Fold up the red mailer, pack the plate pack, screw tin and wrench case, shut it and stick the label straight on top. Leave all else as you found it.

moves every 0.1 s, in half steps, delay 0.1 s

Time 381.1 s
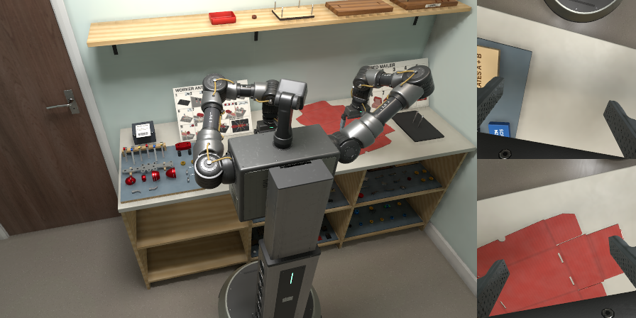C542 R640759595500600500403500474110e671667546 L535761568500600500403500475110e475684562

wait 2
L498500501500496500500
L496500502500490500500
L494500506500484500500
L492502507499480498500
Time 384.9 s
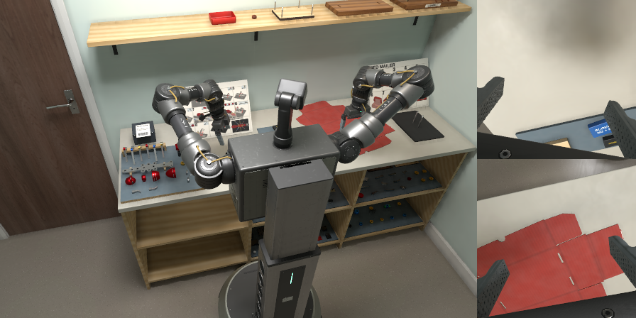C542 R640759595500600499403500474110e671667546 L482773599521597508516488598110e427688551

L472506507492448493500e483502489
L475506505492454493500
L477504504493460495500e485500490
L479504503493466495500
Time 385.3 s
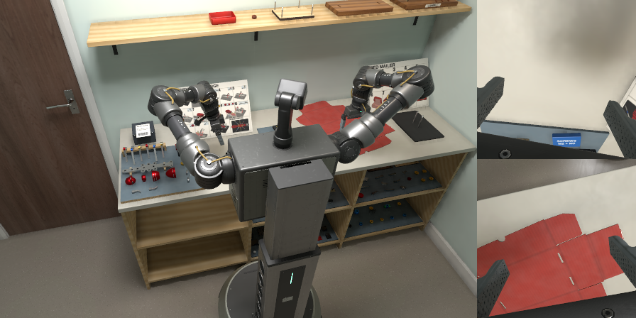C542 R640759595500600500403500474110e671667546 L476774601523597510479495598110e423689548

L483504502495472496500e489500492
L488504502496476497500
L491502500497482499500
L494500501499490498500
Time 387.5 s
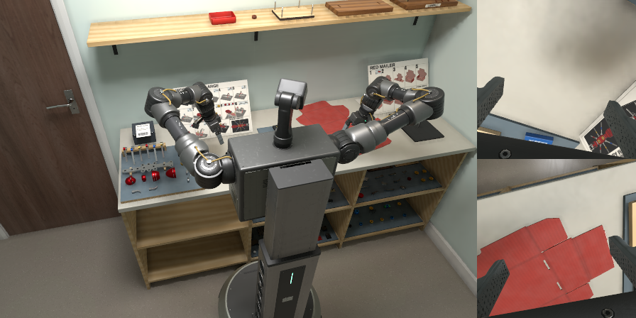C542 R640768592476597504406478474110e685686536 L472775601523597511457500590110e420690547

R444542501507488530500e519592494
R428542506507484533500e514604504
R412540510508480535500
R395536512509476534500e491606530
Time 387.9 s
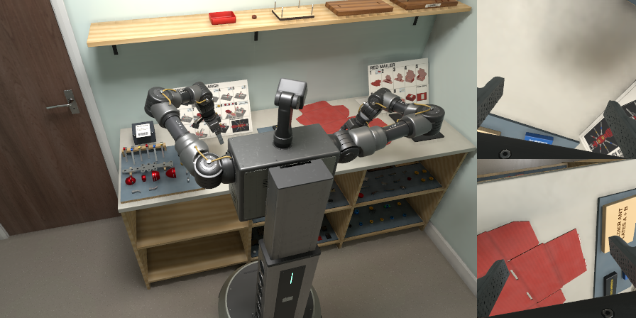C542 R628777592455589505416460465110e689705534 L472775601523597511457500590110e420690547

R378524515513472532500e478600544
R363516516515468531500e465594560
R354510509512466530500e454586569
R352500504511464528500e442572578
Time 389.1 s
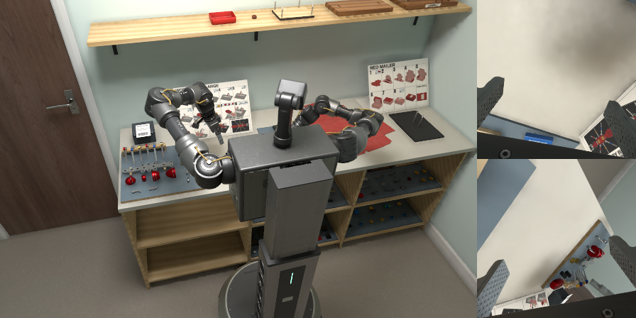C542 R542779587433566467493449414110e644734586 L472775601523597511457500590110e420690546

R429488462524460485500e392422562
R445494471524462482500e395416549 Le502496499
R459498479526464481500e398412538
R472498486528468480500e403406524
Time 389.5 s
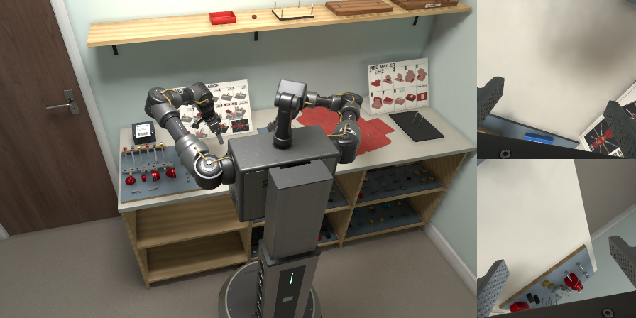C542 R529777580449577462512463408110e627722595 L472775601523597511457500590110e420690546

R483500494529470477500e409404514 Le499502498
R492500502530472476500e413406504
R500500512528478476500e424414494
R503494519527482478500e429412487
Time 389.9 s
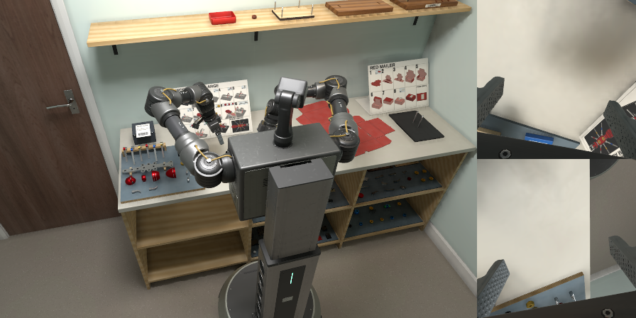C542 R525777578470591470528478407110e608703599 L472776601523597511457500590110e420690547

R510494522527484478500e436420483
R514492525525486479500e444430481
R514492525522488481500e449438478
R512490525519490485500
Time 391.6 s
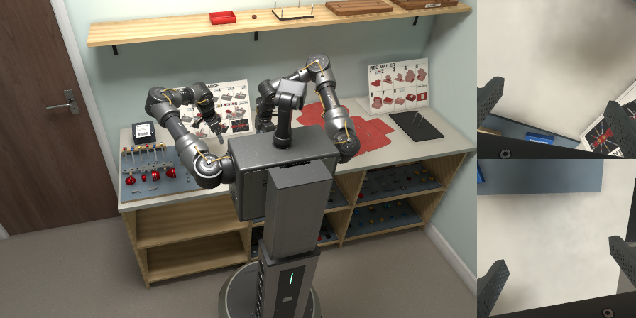C542 R531774589501600500542499409110e586675590 L473775602523597511458500591110e421690548

R504498500 B497500469
L503500501 B496500462
L503500501 B495500456
R502500499 B495500450
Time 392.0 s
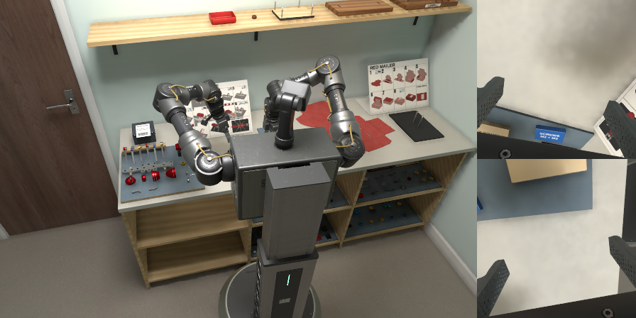C542 R544773588501600500533499405110e601675582 L488775607524597508468500595110e431690560

B494500444
B493500438
R502500499 B493500434
L502498499 B493501428
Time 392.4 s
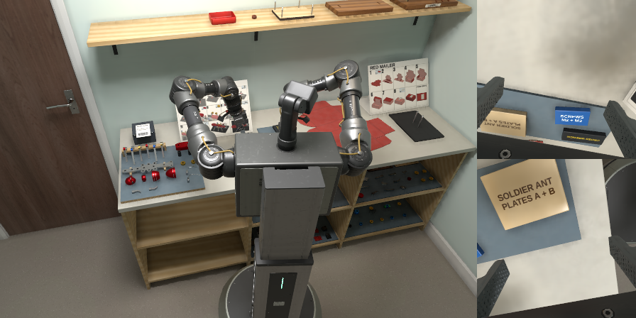C542 R564773583500600499516499401110e620675567 L512775611525597504484500599110e449690575

B492501425
R502500499 B492501421
B492501420
B491501418
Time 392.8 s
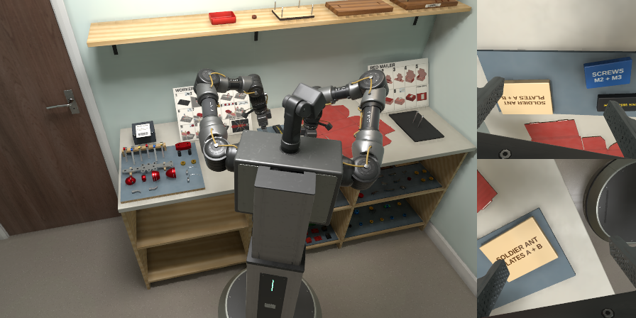C542 R586774574500600499497499400110e635675550 L540775611526597499504500600110e468690587

L500500500 B490501415
B491501414
B491501412
B491501414
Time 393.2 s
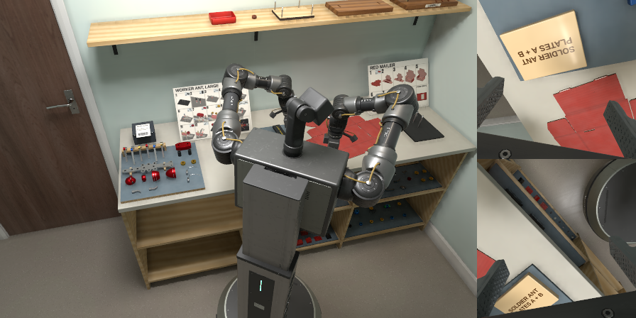C542 R610773555500600499472499404110e652675520 L575775603525597493528500596110e500690597

B491501413
B491501414
B491501416
B491501419
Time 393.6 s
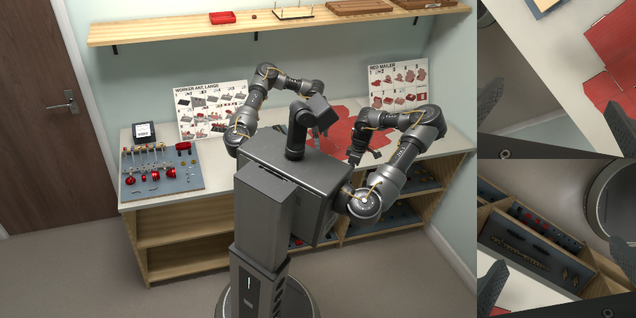C542 R630774531500600499449499414110e662675486 L608775586522597487551500586110e533690600

B492501421
B492501426
B493501429
B493501433
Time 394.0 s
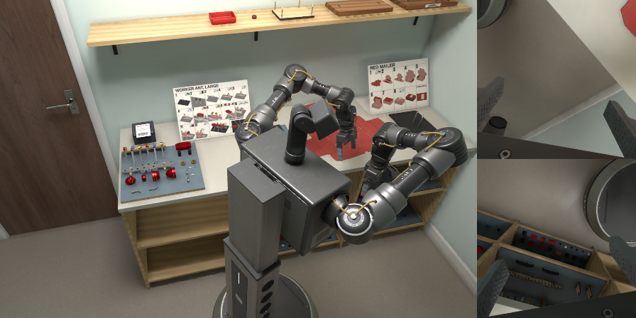C542 R642774505500600500430499428110e662675454 L633775564518597482570500572110e564690594

B494501437
B494501444
L498500501 B495500450
R499500503 B495500455
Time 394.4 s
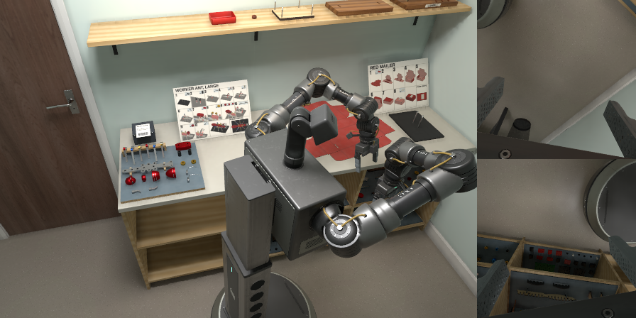C542 R647774483500600500418499442110e658675430 L649775542515597479582500558110e586690585

B496500461
R499500503 L498500501 B497500467
B498500474
L499500503 B498500481
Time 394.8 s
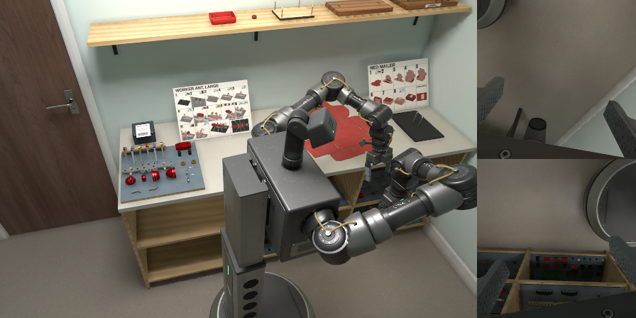C542 R648773468500600500412500453110e651675412 L658775526512597477588500547110e602690576

B499500489
L497498504
R499498503
R499500503
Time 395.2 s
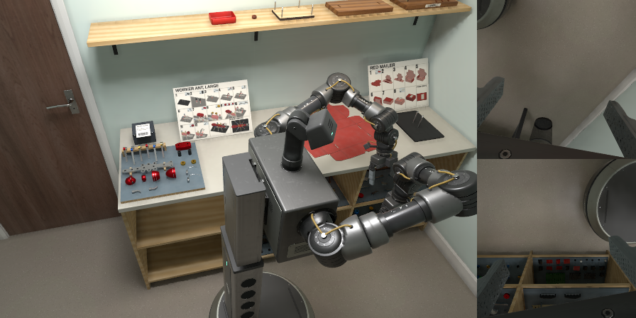C542 R648773465500600500410499456110e650675410 L659775523511597477590500544110e603690575

hold
hold
hold
B502500500
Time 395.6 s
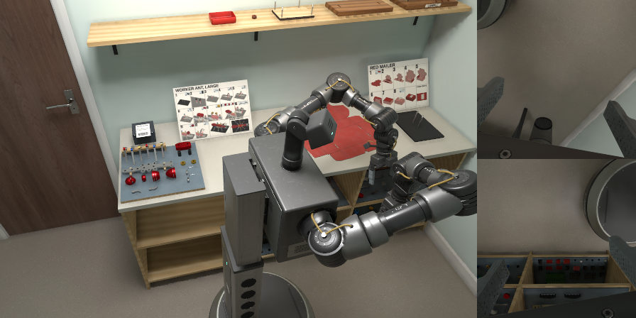C542 R648774465500600500410499456110e650675410 L659775523511597477590500544110e603690575

B507500500
B514500500
B522500499
B530500499
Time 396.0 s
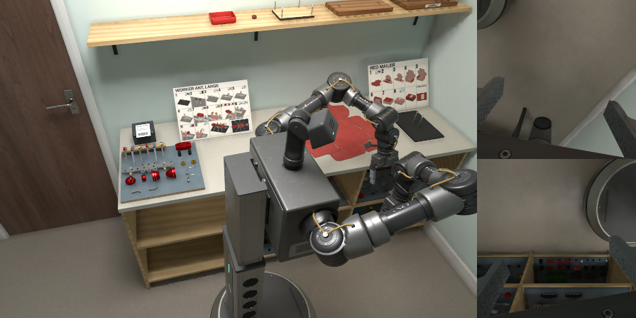C542 R650773466500600500411500455110e653675411 L661775524512597477590500544110e606690576

B537500498
B542500498
B548500498
B554500499
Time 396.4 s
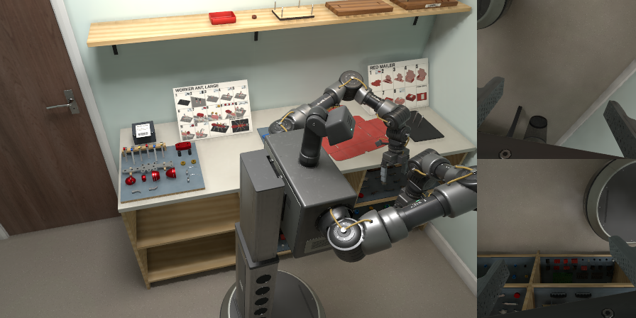C542 R665773470500600500410500455110e667675415 L676775528512597477590500544110e620690580

B560500499
B564500500
B567500500
B571500500
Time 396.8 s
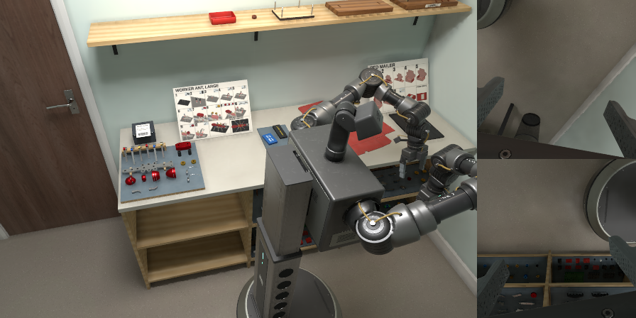C542 R692774477500600500410500456110e698675423 L703775536511597477590500544110e651690588

B571500499
B572500500
B574500500
B574500500
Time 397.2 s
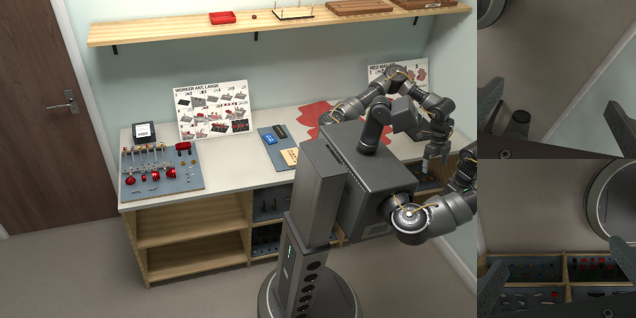C542 R717774484500600499410499456110e719675429 L729775542511597477590500544110e673690594

B573500499
B570500499
B569500500
B564500500
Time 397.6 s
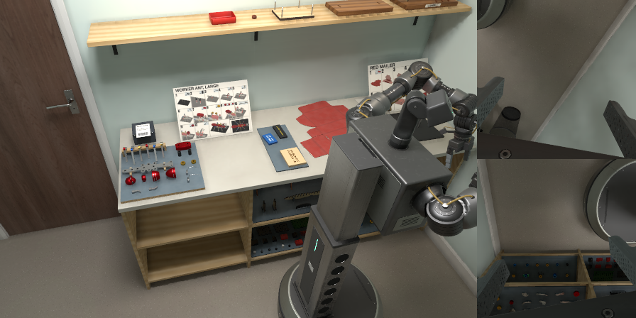C542 R751774493500600499410499456110e756675439 L762775552511597477590500544110e709690604

B562500500
B557500500
B551500500
B545500499
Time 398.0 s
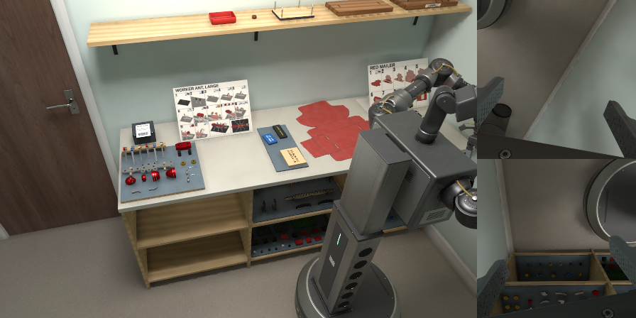C542 R775774500499600499410499456110e779675446 L786775558511597477590500544110e733690611

B538500499
B532500500
B525500500
B518500500
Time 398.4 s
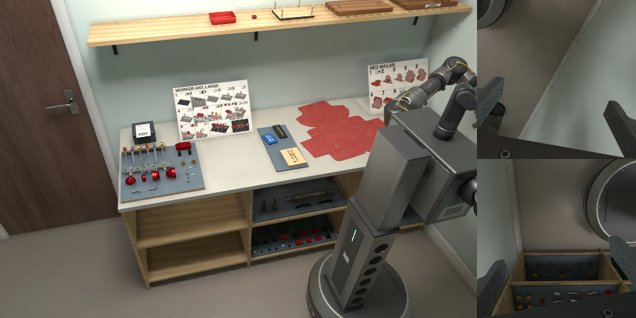C542 R789774504499600499410499456110e790675449 L800775562511597477590500544110e744690614

B511500500
B504500502
B500500506
B500500512
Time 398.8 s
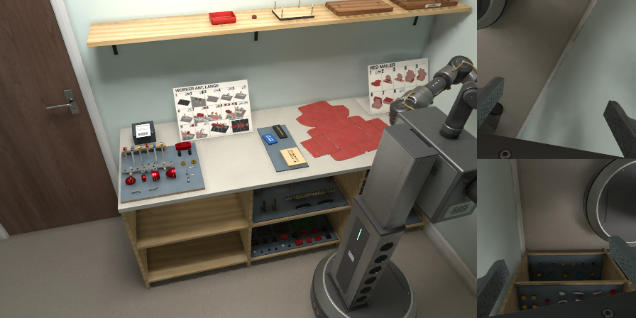C542 R794774505499600499410499456110e795675450 L805775563511597477590500544110e750690615

B501500520
B502500527
L500502504 B503500533
R499500503 B503500540
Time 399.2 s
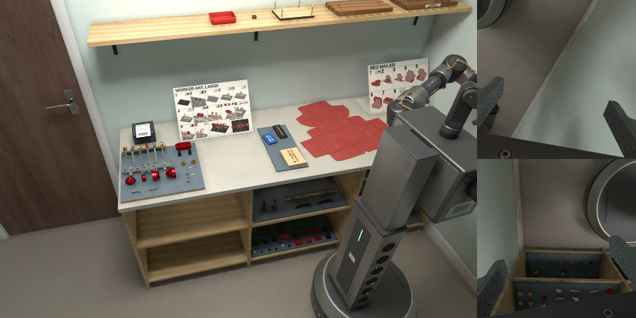C542 R793774511500600500413499452110e798675456 L802775569512597478588500548110e744690619

B503500546
B504500551
B505500557
B505500562
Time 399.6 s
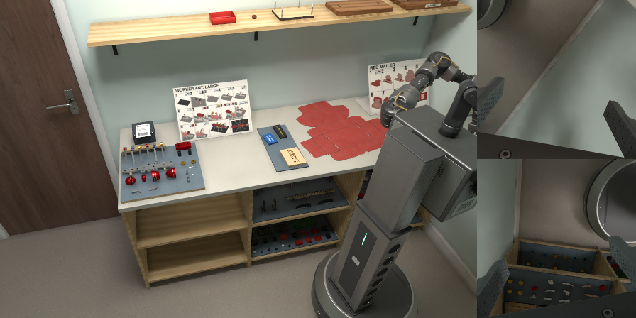C542 R791773527500600500420500441110e803675473 L792775586515597479581500559110e728690627

L499500503 B505500568
R498498501 B505500572
R496498502 B506500576
B506500579
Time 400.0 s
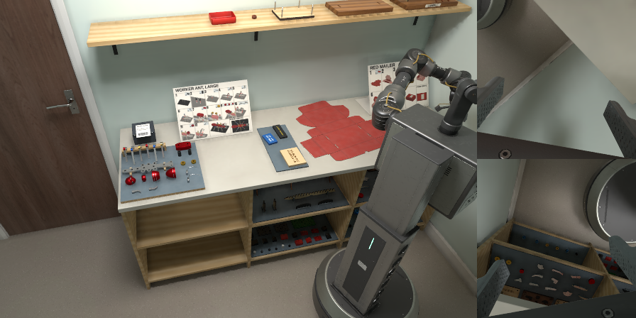C542 R785774549500600499433499426110e806675499 L774775608519597483568500574110e703690636

B507500581
B507500585
B507500584
B507500586
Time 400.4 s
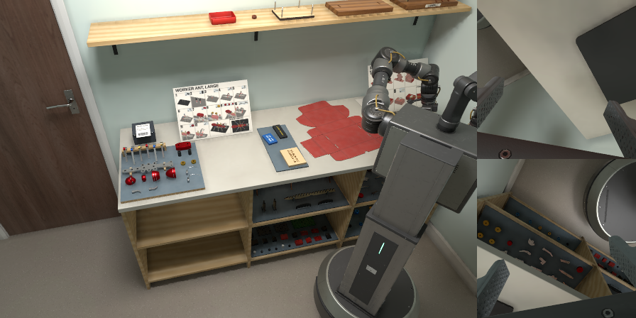C542 R770774575500600499452499412110e804675531 L746775629522597488548500588110e671690639

B507500588
B507500589
B507501587
B507501586
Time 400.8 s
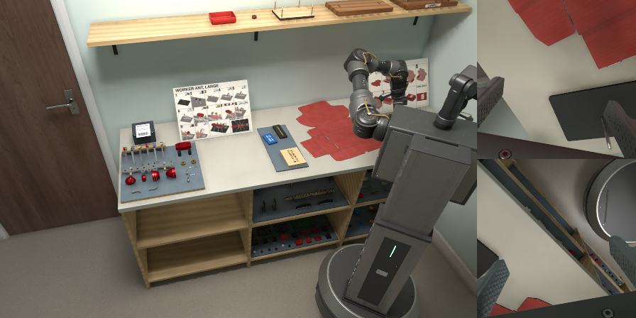C542 R746774600500600499479499402110e789675571 L708775645525597494522500598110e629690632

B506501584
B506501582
B506501579
B506500576
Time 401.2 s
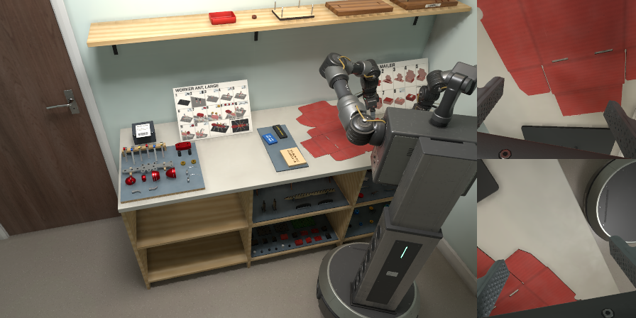C542 R724774613500600499500499400110e774675591 L677775649526597500500500600110e606690622

B506500571
B506500566
B505500563
R502500499 B504500557
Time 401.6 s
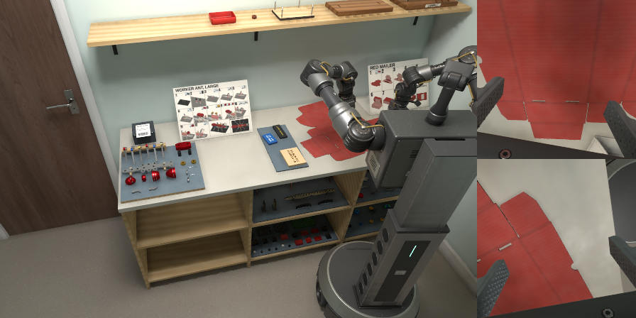C542 R700774622500600499521499402110e754675610 L646775647525597505479500598110e583690605

B504500551
B504500545
L504500500 B504500540
R503500501 B503500533
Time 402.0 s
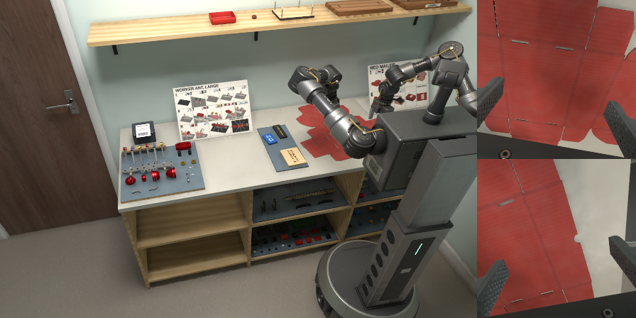C542 R682774624501600500536499407110e737675622 L625775641524597509464500593110e568690590

B502500525
B501500518
B501500512
L503498501
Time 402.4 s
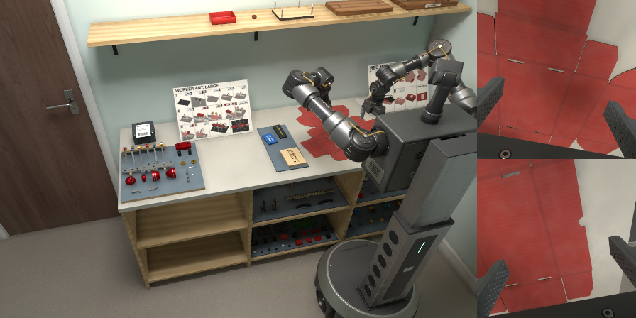C542 R672774625501600500543499410110e727675626 L614775636523597511457500590110e562690581

R503500501
hold
hold
hold
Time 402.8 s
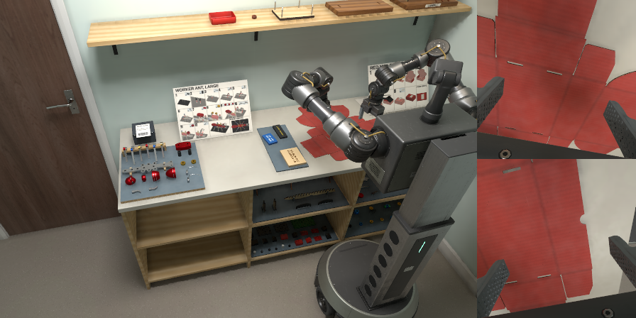C542 R671774625501600500544499410110e726675627 L613775636523597511456500590110e561690581

hold
hold
R502508499 L509510504501500497496
R504516500 L518520508502500495488
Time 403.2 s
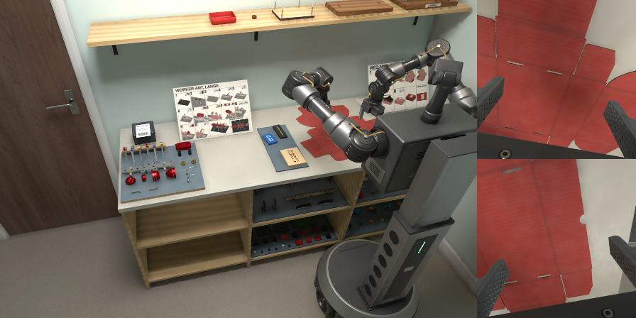C542 R671774625501600500544499410110e726675627 L613775636523597511456500590110e561690581

R506530499 L527532512504500491500
R507540501503500501500 L534538516506500490489
R509552500 L542548518508500486500
R511558499503500501500 L547554520509500484489
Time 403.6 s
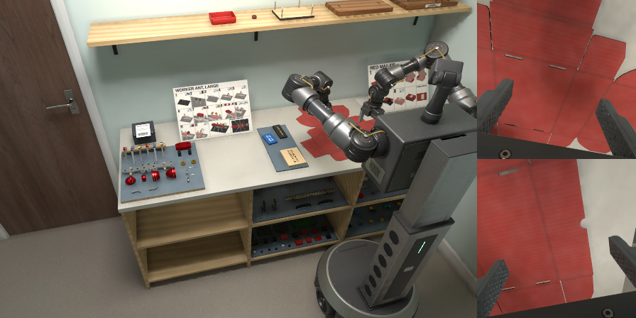C542 R673781625500600501544501410110e726681629 L620782639529595514456500590088e562698583

R509558500 L548556521509500484500
R509560500503502501500 L549556523509502484490
R509562500504502503500e494540510 L550554525509502484500
R508562498 L546554525509500484492
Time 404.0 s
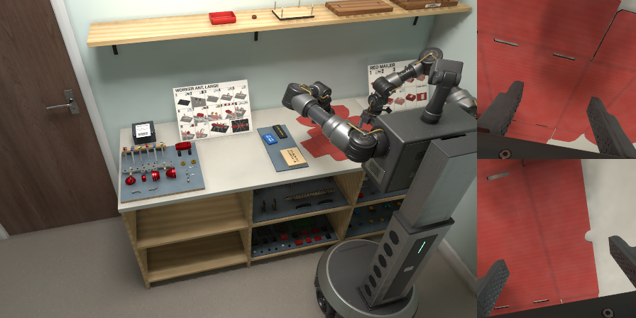C542 R674792625500600502544502410110e726688632 L629792643539590519457500590067e563708585

R508554498 L541550521507500484500
R508546498503500501500 L538546515506500485496e516548507
R506532499 L530532513506500490500
R505522497 L521522509505500493500
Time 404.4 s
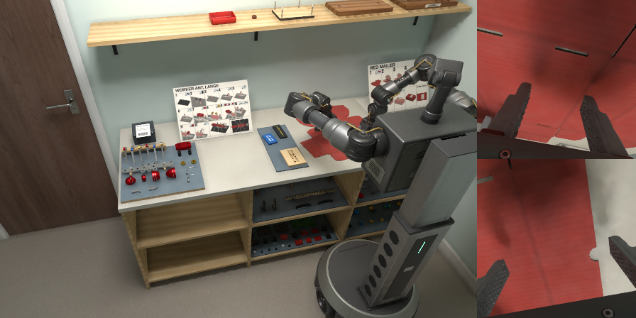C542 R676804624499600504543504410110e725698634 L638804648550584523457501590055e567721588

R504512498 L512512505
hold
hold
hold
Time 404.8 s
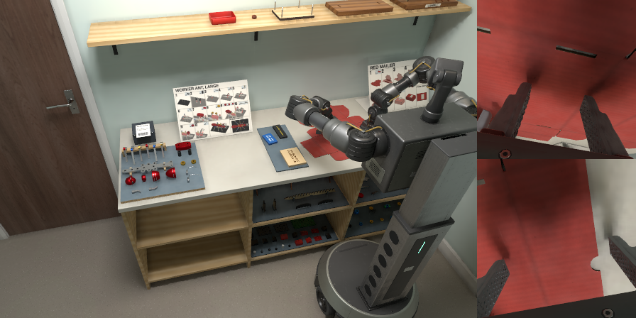C542 R677806624499600504543504410110e725699634 L640806649552582525457500590055e568723588

hold
L500502500
L502502499
L502504499
hold
L499502498
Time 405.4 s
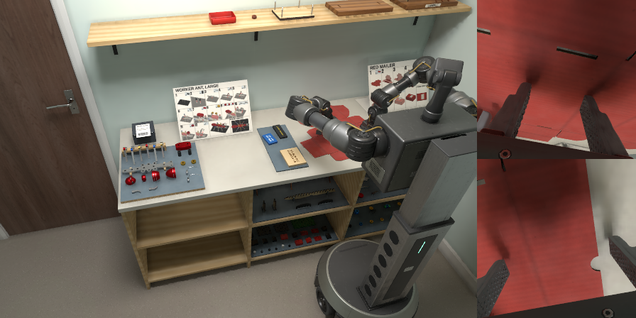C542 R677806624499600504543504410110e725699634 L641807649552582525457500590055e568724588

L499502498
L500504500
hold
L503502501
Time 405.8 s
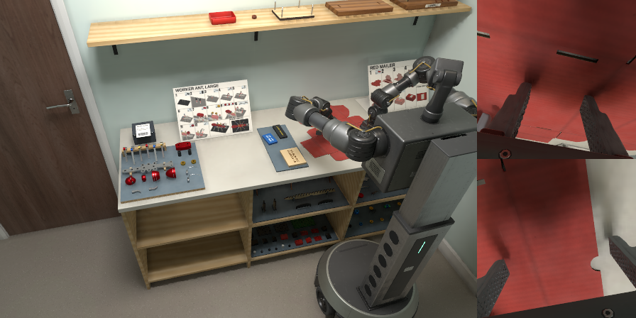C542 R677806624499600504543504410110e725699634 L640807649552582525457500590055e568724588

hold
L502502499
L500502500
L502504499
